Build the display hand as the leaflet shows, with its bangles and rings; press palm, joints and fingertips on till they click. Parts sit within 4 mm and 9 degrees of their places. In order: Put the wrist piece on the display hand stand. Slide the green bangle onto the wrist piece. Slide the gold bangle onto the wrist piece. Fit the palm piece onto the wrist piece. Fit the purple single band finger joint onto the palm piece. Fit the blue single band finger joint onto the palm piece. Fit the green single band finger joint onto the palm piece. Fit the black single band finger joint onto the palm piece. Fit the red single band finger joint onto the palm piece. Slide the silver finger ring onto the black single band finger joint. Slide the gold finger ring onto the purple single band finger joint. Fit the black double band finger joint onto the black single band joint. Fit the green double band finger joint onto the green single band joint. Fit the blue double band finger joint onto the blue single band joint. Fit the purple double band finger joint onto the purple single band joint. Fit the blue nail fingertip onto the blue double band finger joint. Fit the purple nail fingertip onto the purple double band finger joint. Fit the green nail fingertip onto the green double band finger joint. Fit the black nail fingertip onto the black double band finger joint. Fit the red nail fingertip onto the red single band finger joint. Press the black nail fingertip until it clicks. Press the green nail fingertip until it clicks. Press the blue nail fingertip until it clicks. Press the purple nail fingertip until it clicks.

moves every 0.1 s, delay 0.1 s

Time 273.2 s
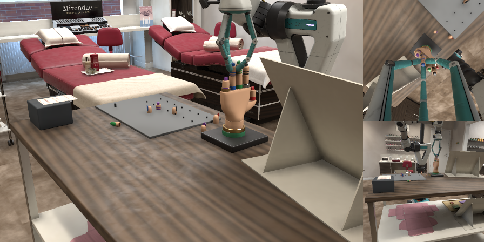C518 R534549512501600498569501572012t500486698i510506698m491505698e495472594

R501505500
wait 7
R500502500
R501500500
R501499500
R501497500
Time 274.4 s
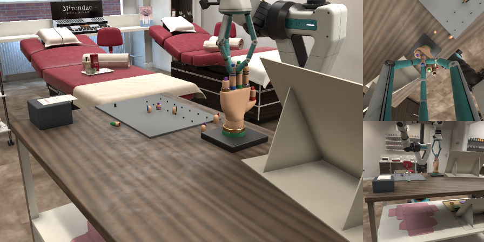C518 R534549512501600498569501572012t500486698i510506698m491505698e495472594

R501496500
R501496499t501512496i484489493m516491493
R501496499
hold
hold
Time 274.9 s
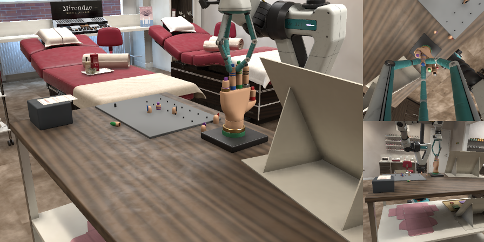C518 R533549512501600498569501572012t500486698i511506698m491505698e495472594

hold
R502497500
hold
hold
hold
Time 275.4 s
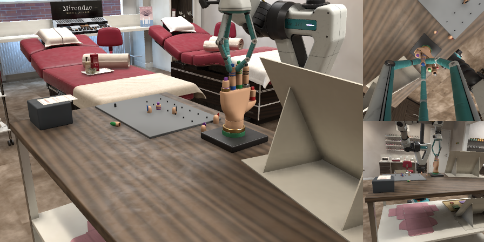C518 R533549512501600498569501572012t500486698i511506698m491505698e495472594

R502498500
Rt501509497i488492495m512493495
R501499500t500503499i496497498m504498498
Rt500499500i501500500m499500500
Rt500499500i501501500m499501500
hold
R501499500
Rt500496500i503501500m497501500
R501499500m496502500
Rt500498500m497501500
Ri503502500m496502500
